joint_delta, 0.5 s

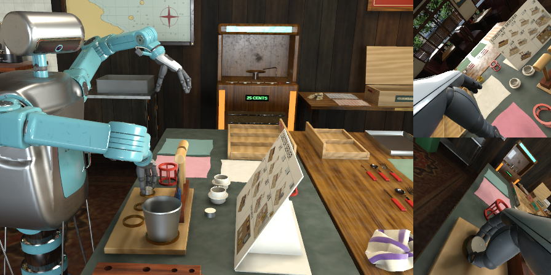R joints 91 8 -109 108 54 -41 40, 340 114 43, 0 0 -100, 24 97 0, 31, tips 15 22 125, 21 68 126, 4 68 125. L joints 12 112 19 120 105 -66 29, 411 349 353, 0 0 -100, -99 15 0, 96, tips 15 12 123, 21 -106 124, 4 -106 125. Torso joints 326. Base. Camera 567 -1133 601, -1 96 -28, 100 2 1

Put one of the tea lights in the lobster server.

R494499498496495502500485t501513498i500492498m500496499 B500500500
